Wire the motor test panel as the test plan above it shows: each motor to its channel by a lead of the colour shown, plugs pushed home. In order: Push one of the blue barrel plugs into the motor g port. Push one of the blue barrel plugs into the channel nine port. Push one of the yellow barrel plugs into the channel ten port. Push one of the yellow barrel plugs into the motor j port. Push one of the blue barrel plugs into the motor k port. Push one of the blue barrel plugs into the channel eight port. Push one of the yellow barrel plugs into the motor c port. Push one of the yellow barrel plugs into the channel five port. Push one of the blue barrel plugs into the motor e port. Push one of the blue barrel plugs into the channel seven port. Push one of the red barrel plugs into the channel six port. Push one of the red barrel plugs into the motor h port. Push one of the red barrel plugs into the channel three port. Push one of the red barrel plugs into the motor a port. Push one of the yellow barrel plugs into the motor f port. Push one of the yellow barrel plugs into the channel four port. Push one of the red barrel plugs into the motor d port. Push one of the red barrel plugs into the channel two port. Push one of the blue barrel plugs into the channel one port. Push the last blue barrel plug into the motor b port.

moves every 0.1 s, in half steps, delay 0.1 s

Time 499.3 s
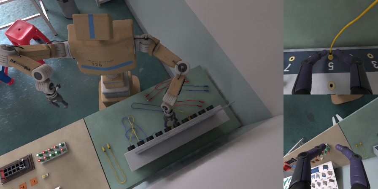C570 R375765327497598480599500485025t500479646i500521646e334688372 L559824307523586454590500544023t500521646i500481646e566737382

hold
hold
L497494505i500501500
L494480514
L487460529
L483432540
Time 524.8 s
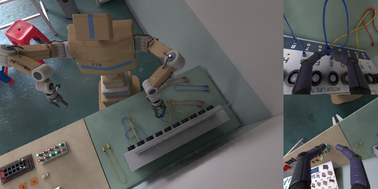C570 R375765327497598480599500485025t500479646i500521646e334688372 L539795322532589467572500569006t500505643i500482647e547703376

L494508479501536502500e535536506
L497526474501534502500e529546500
L500544471501530502500e523556493
L504564472500520500500e515564485
L509576474498508501500
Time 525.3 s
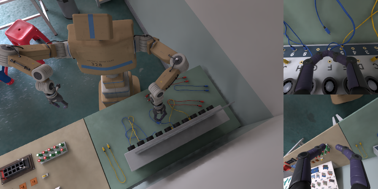C570 R375765327497598480599500485025t500479646i500521646e334688372 L538803314520590461590500544000t500499640i500490644e556713377

L507578475
L501574475
L483554470e475554470
L465532464
L452514462
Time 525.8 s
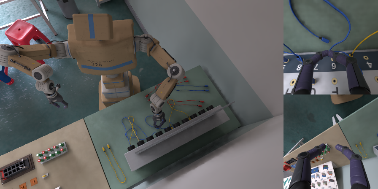C570 R375765327497598480599500485025t500479646i500521646e334688372 L537821306519590460590500543000t500499640i500489645e554728371

L450504463
L464504462
L481506464
L494502479
hold
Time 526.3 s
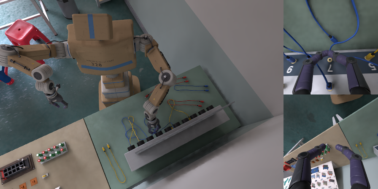C570 R375765327497598480599500485025t500479646i500521646e334687372 L529824295519590460590500543000t500499640i500489645e542733363

hold
hold
L500474506500492500500t500507504i500502500
L497448511499484498500t500497499i500517492
L494424516498474499500t500488493i500530482
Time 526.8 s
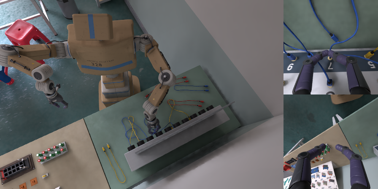C570 R375765327497598480599500485025t500479646i500521646e334688372 L528820295520589460589500546000t500502642i500490645e541732363

L495410520498466499500t500481488i500533478
L497412520499464498500i500531479e465446495
L497422520499464496500t500481488e452444493
L497442520499462496500t500503504i500499503e448456492
L497466520499462496500e445470491
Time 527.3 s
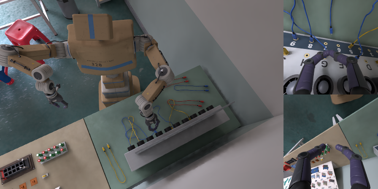C570 R375765327497598480599500485025t500479646i500521646e334688372 L528800300533588466571501570000t500502642i500492644e536719362

L497492520499462496500t500502503i500501502e444490487
L497512520499464496500i500505500e449512483
L499538513499468498500t500497499i500506498e457536481
L504560505499472498500t500486493i500521489e461552482
L507574496499484498500t500476485i500534477
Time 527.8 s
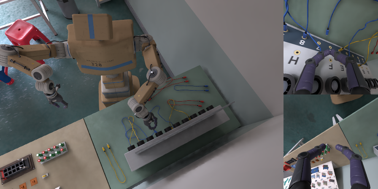C570 R375765327497598480599500485025t500479646i500521646e334688372 L527803303544587478545500589000t500505646i500492647e524718359

L507576490t500473482i500539472
L505564490498500501500
L505546494i500538473
L504524499
hold
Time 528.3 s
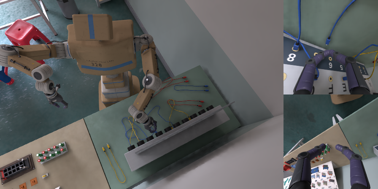C570 R375765327497598480599500485025t500479646i500521646e334688373 L529820301546587480541500591000t500502645i500493646e518732356

L501498502
hold
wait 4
L504496505
hold
L501498504
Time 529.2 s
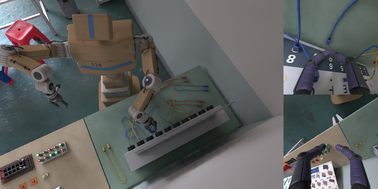C570 R375765327497598480599500485025t500479646i500521646e334688373 L529820301545587479541500591000t500502645i500493646e519733356

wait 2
Lt500479486i500534476
Lt500494494i500517489
Lt500512500i500495498
Lt500518502i500486501
Lt500515502i500486502
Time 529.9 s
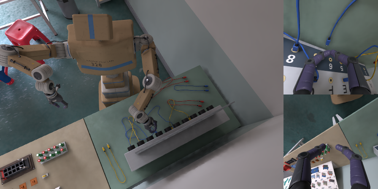C570 R375765327497598480599500485025t500479646i500521646e334688373 L529820301545587479541500591000t500508644i500493644e519733356

hold
hold
hold
L503502503500506500500
L502508501500516500500
